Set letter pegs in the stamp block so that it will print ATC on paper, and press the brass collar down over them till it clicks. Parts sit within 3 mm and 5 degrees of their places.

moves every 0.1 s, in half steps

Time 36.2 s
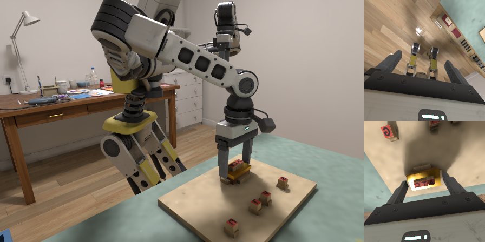C518 R536572377500600500427500432088e470487373 L544519485500600500469500405110e562496548

R490444513
R486428516
R485424518
R487438514
R491460509
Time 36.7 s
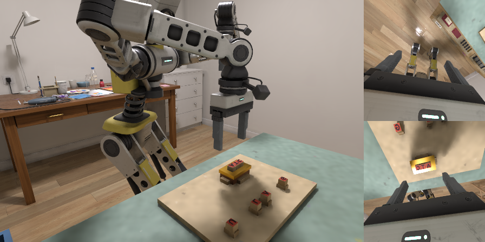C518 R532555381501600500427500432088e463482373 L544519485500600500469500405110e562496548

R496482505
R499494502
hold
hold
hold
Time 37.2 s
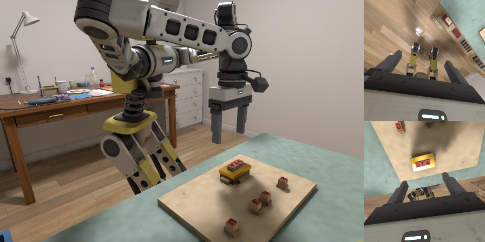C518 R532552382500600500427500432088e462481373 L544519485500600500469500405110e562496548

hold
hold
hold
hold
hold
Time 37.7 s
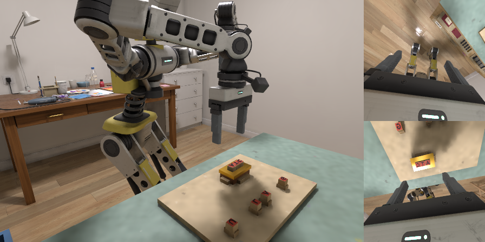C518 R532552381500600500427500432088e462481373 L544519485500600500469500405110e562496548

done
